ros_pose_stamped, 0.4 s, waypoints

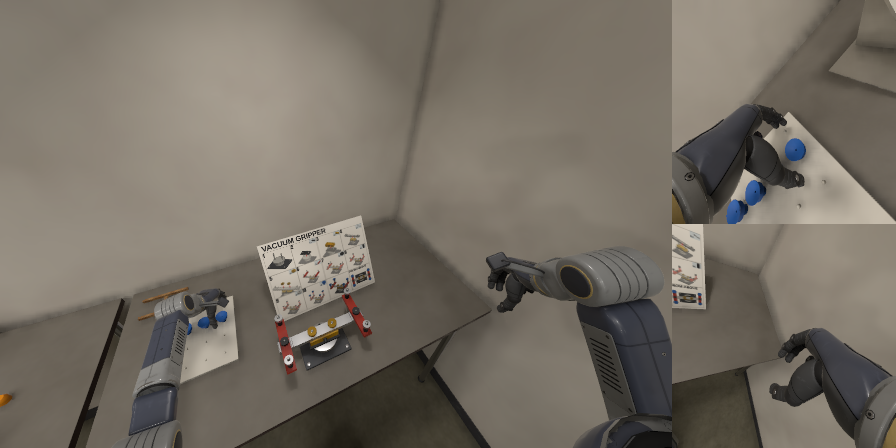R 393 -391 366, 0 0 -100, 92 -39 0, 44, tips 15 18 124, 24 76 125, 6 76 125, -10 40 66, -22 39 59. L 586 382 65, 0 0 -100, -100 -8 0, 86, tips 15 3 124, 24 -95 126, 6 -99 125, -10 -41 66, -22 -39 60. Base. Camera 120 -6 801, 79 -5 -61, -7 -100 0
right_pose: {position: {x: 0.3933, y: -0.3906, z: 0.3662}, orientation: {x: 0.834, y: 0.552, z: 0.000, w: 0.000}}
right_gripper: {position: 0.0437}
right_thumb: {thumb_x: 0.0146, thumb_y: 0.0176, thumb_z: 0.1242}
right_index: {index_x: 0.0239, index_y: 0.0764, index_z: 0.1252}
right_middle: {middle_x: 0.0063, middle_y: 0.0762, middle_z: 0.1254}
right_ring: {ring_x: -0.0098, ring_y: 0.0401, ring_z: 0.0659}
right_little: {little_x: -0.0215, little_y: 0.0388, little_z: 0.0593}
left_pose: {position: {x: 0.5861, y: 0.3823, z: 0.0646}, orientation: {x: 0.736, y: -0.676, z: 0.001, w: 0.001}}
left_gripper: {position: 0.0855}
left_thumb: {thumb_x: 0.0150, thumb_y: 0.0035, thumb_z: 0.1243}
left_index: {index_x: 0.0237, index_y: -0.0947, index_z: 0.1256}
left_middle: {middle_x: 0.0061, middle_y: -0.0994, middle_z: 0.1253}
left_ring: {ring_x: -0.0102, ring_y: -0.0406, ring_z: 0.0657}
left_little: {little_x: -0.0218, little_y: -0.0388, little_z: 0.0597}
base: {forward: 0.0000, left: 0.0000, turn_left: 0.000}

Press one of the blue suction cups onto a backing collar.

right_pose: {position: {x: 0.3935, y: -0.3905, z: 0.3662}, orientation: {x: 0.834, y: 0.552, z: 0.000, w: 0.000}}
right_gripper: {position: 0.0442}
right_thumb: {thumb_x: 0.0147, thumb_y: 0.0176, thumb_z: 0.1242}
right_index: {index_x: 0.0239, index_y: 0.0764, index_z: 0.1251}
right_middle: {middle_x: 0.0063, middle_y: 0.0769, middle_z: 0.1249}
right_ring: {ring_x: -0.0099, ring_y: 0.0402, ring_z: 0.0659}
right_little: {little_x: -0.0213, little_y: 0.0387, little_z: 0.0593}
left_pose: {position: {x: 0.5859, y: 0.3823, z: 0.0647}, orientation: {x: 0.736, y: -0.676, z: 0.001, w: 0.001}}
left_gripper: {position: 0.0607}
left_thumb: {thumb_x: 0.0150, thumb_y: -0.0085, thumb_z: 0.1245}
left_index: {index_x: 0.0237, index_y: -0.0832, index_z: 0.1253}
left_middle: {middle_x: 0.0061, middle_y: -0.0868, middle_z: 0.1253}
left_ring: {ring_x: -0.0103, ring_y: -0.0405, ring_z: 0.0651}
left_little: {little_x: -0.0215, little_y: -0.0387, little_z: 0.0597}
